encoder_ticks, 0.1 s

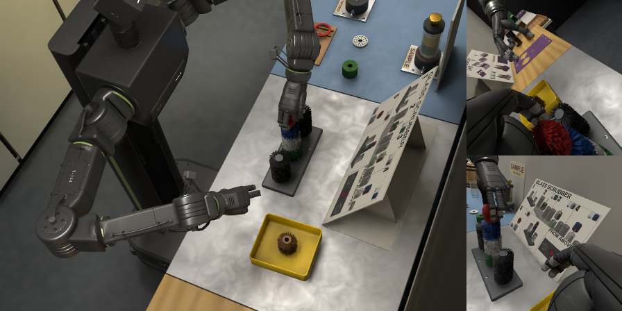R joints 112 79 -107 116 123 -53 4, 436 -223 231, -27 42 -86, 84 55 1, 74, tips 12 -4 105, 20 82 106, 5 83 106, -8 34 55, -18 33 50. L joints 113 39 -109 105 125 -50 -33, 465 42 219, 0 2 -100, -5 100 2, 50, tips 13 -8 105, 20 -70 106, 6 -70 105, -8 -34 56, -18 -33 50. Torso joints 741. Base. Camera 889 -799 1555, -32 43 -84, 90 42 -13
3320,2948,828,3362,3449,1443,2092,74,12,-4,105,20,82,106,5,83,106,-8,34,55,-18,33,50,3333,2488,808,3245,3467,1484,1675,50,13,-8,105,20,-70,106,6,-70,105,-8,-34,56,-18,-33,50,741,0,0,2048

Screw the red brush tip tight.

3319,2948,828,3362,3449,1444,2091,74,12,-4,105,20,82,105,5,83,106,-9,35,54,-18,33,50,3526,2453,608,3385,3206,1687,2274,50,12,-8,105,20,-70,106,6,-70,105,-8,-34,56,-17,-33,49,742,0,0,2048
